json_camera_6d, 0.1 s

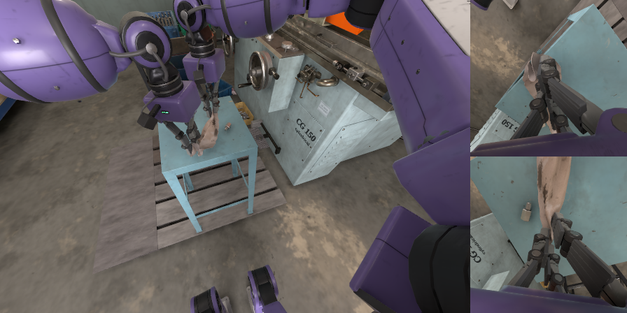R -73 -169 535, 6 60 80, -96 -18 21, 1. L -119 -41 455, 12 61 79, -96 -14 25, 0. Camera 1200, 0 -58 -81
{"right": {"position": [-0.073, -0.169, 0.535], "rotation": [-0.268, 0.780, -0.565, -0.962, -0.181, 0.206], "gripper": 0.001}, "left": {"position": [-0.119, -0.041, 0.455], "rotation": [-0.257, 0.784, -0.565, -0.959, -0.138, 0.246], "gripper": 0.000}}

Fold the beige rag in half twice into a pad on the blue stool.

{"right": {"position": [-0.068, -0.170, 0.531], "rotation": [-0.268, 0.782, -0.564, -0.961, -0.170, 0.220], "gripper": 0.005}, "left": {"position": [-0.115, -0.042, 0.451], "rotation": [-0.257, 0.784, -0.565, -0.956, -0.119, 0.270], "gripper": 0.000}}
